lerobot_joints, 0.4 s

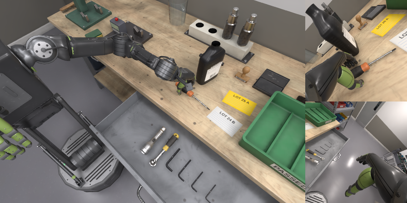R joints 136 11 -84 100 100 -96 90, 358 49 514, 0 0 -100, 100 0 0, 96, tips 15 -12 123, 21 106 124, 4 106 125, -13 107 122, -28 104 102. L joints 27 64 -16 90 29 -100 85, 441 584 175, 1 -1 -100, -10 -100 1, 56, tips 15 -12 125, 21 -83 125, 4 -82 125, -12 -83 122, -27 -85 109. Torso joints 430. Camera 701 176 834, -42 33 -85, 72 69 -9
{"right_j1.pos": 136.0, "right_j2.pos": 10.8, "right_j3.pos": -83.6, "right_j4.pos": 99.7, "right_j5.pos": 100.2, "right_j6.pos": -96.4, "right_j7.pos": 90.1, "right_grip.pos": 100, "right_thumb_x.pos": 14.9, "right_thumb_y.pos": -11.9, "right_thumb_z.pos": 123.1, "right_index_x.pos": 21.1, "right_index_y.pos": 105.6, "right_index_z.pos": 124.2, "right_middle_x.pos": 3.9, "right_middle_y.pos": 106.2, "right_middle_z.pos": 125.3, "right_ring_x.pos": -12.6, "right_ring_y.pos": 106.7, "right_ring_z.pos": 121.6, "right_little_x.pos": -28.2, "right_little_y.pos": 104.3, "right_little_z.pos": 102.2, "left_j1.pos": 26.8, "left_j2.pos": 63.5, "left_j3.pos": -16.3, "left_j4.pos": 90.2, "left_j5.pos": 28.6, "left_j6.pos": -100.1, "left_j7.pos": 84.8, "left_grip.pos": 58, "left_thumb_x.pos": 15.2, "left_thumb_y.pos": -11.7, "left_thumb_z.pos": 124.6, "left_index_x.pos": 21.0, "left_index_y.pos": -82.8, "left_index_z.pos": 125.3, "left_middle_x.pos": 4.1, "left_middle_y.pos": -82.3, "left_middle_z.pos": 125.5, "left_ring_x.pos": -12.4, "left_ring_y.pos": -83.1, "left_ring_z.pos": 121.7, "left_little_x.pos": -27.4, "left_little_y.pos": -84.6, "left_little_z.pos": 109.1, "t1.pos": 429.9}

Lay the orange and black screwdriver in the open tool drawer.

{"right_j1.pos": 136.0, "right_j2.pos": 10.8, "right_j3.pos": -83.6, "right_j4.pos": 99.7, "right_j5.pos": 100.2, "right_j6.pos": -96.4, "right_j7.pos": 90.1, "right_grip.pos": 100, "right_thumb_x.pos": 14.9, "right_thumb_y.pos": -11.9, "right_thumb_z.pos": 123.1, "right_index_x.pos": 21.1, "right_index_y.pos": 105.6, "right_index_z.pos": 124.2, "right_middle_x.pos": 3.9, "right_middle_y.pos": 106.2, "right_middle_z.pos": 125.3, "right_ring_x.pos": -12.6, "right_ring_y.pos": 106.7, "right_ring_z.pos": 121.6, "right_little_x.pos": -28.2, "right_little_y.pos": 104.3, "right_little_z.pos": 102.2, "left_j1.pos": 26.7, "left_j2.pos": 63.7, "left_j3.pos": -16.1, "left_j4.pos": 90.6, "left_j5.pos": 28.8, "left_j6.pos": -100.4, "left_j7.pos": 84.8, "left_grip.pos": 58, "left_thumb_x.pos": 15.3, "left_thumb_y.pos": -11.3, "left_thumb_z.pos": 124.6, "left_index_x.pos": 21.0, "left_index_y.pos": -83.0, "left_index_z.pos": 125.5, "left_middle_x.pos": 4.1, "left_middle_y.pos": -82.1, "left_middle_z.pos": 125.5, "left_ring_x.pos": -12.5, "left_ring_y.pos": -82.9, "left_ring_z.pos": 121.7, "left_little_x.pos": -27.5, "left_little_y.pos": -84.7, "left_little_z.pos": 109.1, "t1.pos": 429.9}
